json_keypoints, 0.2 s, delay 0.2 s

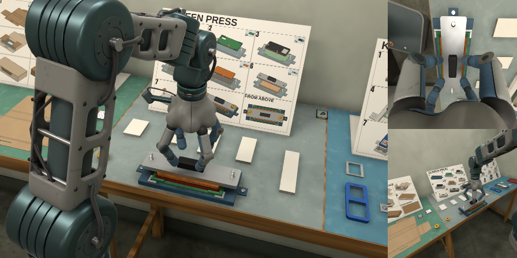R 568 85 85, 0 0 -100, 89 -46 0, 62, tips 0 -41 157, 40 0 158, 0 40 157, -40 0 157. Camera 21 -275 647, 67 43 -60, 55 -83 2
{"arm": {"points": [568.1, 85.0, 204.9, 531.7, 103.7, 84.8, 604.8, 66.2, 85.0], "thumb": [0.0, -40.6, 157.2], "index": [40.3, 0.0, 157.5], "middle": [0.0, 40.5, 157.5], "ring": [-40.2, 0.0, 157.2]}}

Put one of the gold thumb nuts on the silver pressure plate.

{"arm": {"points": [564.1, 100.4, 223.5, 525.2, 111.4, 103.3, 604.1, 89.4, 103.7], "thumb": [0.0, -41.0, 157.4], "index": [41.1, 0.0, 157.2], "middle": [0.0, 41.2, 157.1], "ring": [-39.9, 0.0, 157.2]}}
